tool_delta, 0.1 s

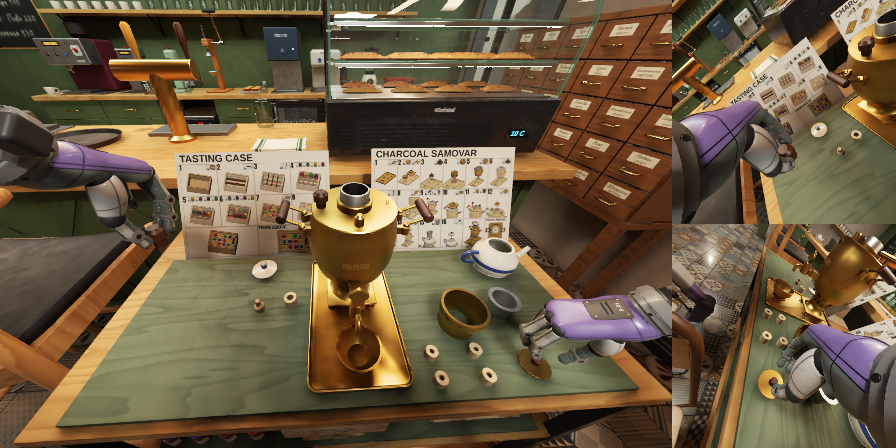R 370 410 173, 0 100 0, -94 0 33, 28, tips 15 26 124, 23 68 125, 6 68 126, -10 40 66. L -256 197 243, 0 100 0, -3 0 -100, 19, tips 15 -30 124, 24 -64 125, 7 -65 125, -10 -42 56. Base. Head -8 37. Camera 479, 0 60 80, 100 0 0

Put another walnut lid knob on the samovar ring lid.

R500500500500500500500t500500500i500500501m500500500r500500500 L555482484500500487485t501490497i499506499m500504499r500500500
